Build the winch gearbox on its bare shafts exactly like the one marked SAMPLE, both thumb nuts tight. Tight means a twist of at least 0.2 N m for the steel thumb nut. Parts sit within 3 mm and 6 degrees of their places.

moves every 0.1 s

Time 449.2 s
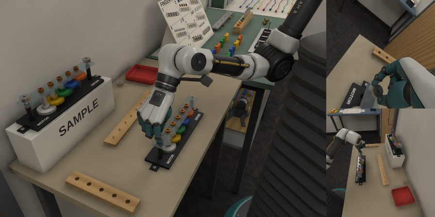C537 R499630391500600501447500415002t502534625i528558626m506545569r490541562l478541556e584595437

Rt509504499i494493497
Rt510504499
Rt511505499i493493497
Rt511507498i494493497
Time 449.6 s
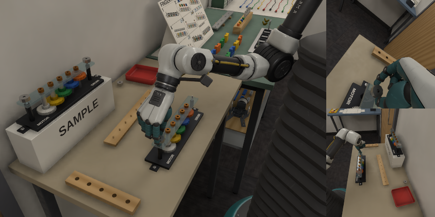C537 R499630391500600501447500415008t507530625i522561626m506545569r490541562l478541556e583595437

Rt511508498i494492497
hold
Rt504499499i497500499
Rt502496499i498503499
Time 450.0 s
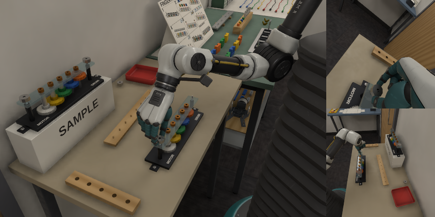C537 R499631391500600501447500415012t513527625i516564626m506545569r490541562l478541556e583595437

Rt501495500i499504500
Rt499496500i503503500
Rt492499500i509500500
Rt486504500i513496500
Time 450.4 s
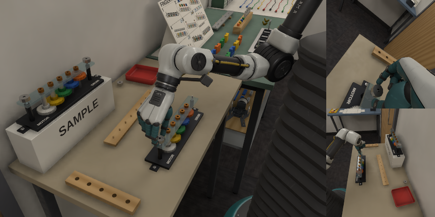C537 R499630391500600501447501415017t509524624i521566626m506545569r490541562l478541556e584595437

Rt485507500i513493500
Rt492509500i508492500
Rt500510500i500491499
Rt507511500i494490498
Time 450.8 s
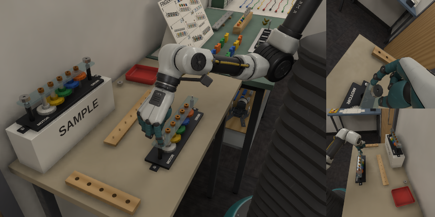C537 R499630391500600501447500415003t500534625i530557626m506545569r490541562l478541556e584595437

Rt509510499i493490497
Rt509505500i495493498
Rt509504499i495493497
Rt510504499i495493497
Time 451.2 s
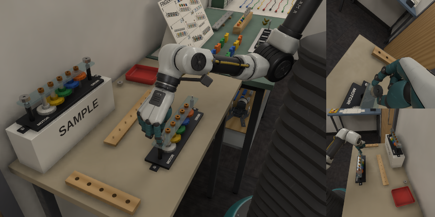C537 R499630391500600501447500415004t503533625i527559626m506545569r490541562l478541556e584595437

Rt510505499i494493497
Rt510505498i494493496
Rt510506498i493493497
Rt510507498i494492497
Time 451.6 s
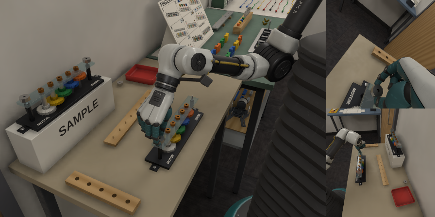C537 R499631391500600501447500415009t509529625i520562626m506545569r490541562l478541556e584595437

Rt509508498i495491497
hold
Rt502498500i498502500
Rt501495500i500505500
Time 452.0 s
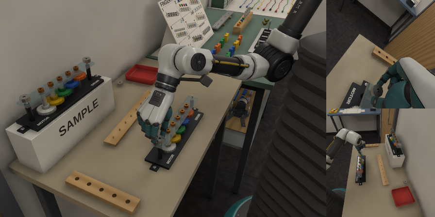C537 R499631391500600501447501415013t514527625i515564626m506545569r490541562l478541556e584595437

Rt499495500i501504500
Rt494498500i506502500
Rt488502500i511498500
Rt485507500i514494500
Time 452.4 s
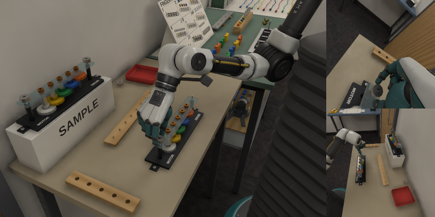C537 R499630391500600501447501415016t506524625i524566626m506545569r490541562l478541556e584595437

Rt489508499i510492499
Rt497509499i503491499
Rt505510499i497490498
Rt509510499i494489497
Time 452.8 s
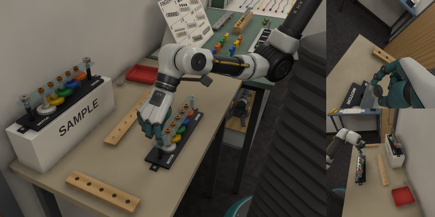C537 R499630391500600501447500415002t501534624i530557625m506545569r490541562l478541556e584595437

Rt509506500i494492498
R501499500
Rt509504500i494493498
Rt509505499i494493497
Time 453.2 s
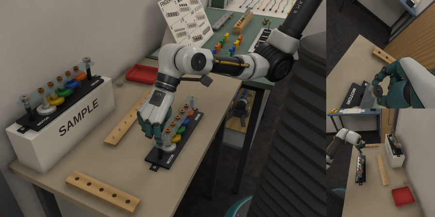C537 R499630391500600500447500415004t503533625i527559626m506545569r490541562l478541556e584595437

Rt510505498i493493496
Rt511506498i493493496
Rt511507498i494492497
Rt510508498i495491497
